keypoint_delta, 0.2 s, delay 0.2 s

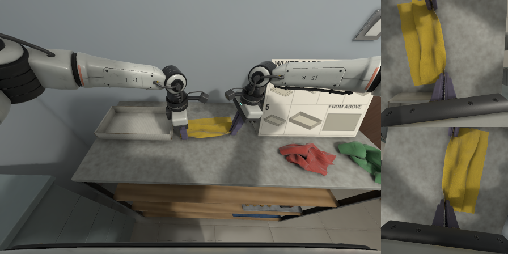R 187 441 365, -9 100 -1, -9 0 100, 5. L -25 442 340, 9 100 1, 10 1 -100, 4. Base. Head 0 49. Camera 1352, 0 75 66, 100 0 0

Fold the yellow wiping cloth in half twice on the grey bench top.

R499495501500500503501500494 L500495501500499504501499495 B500500500 E501500
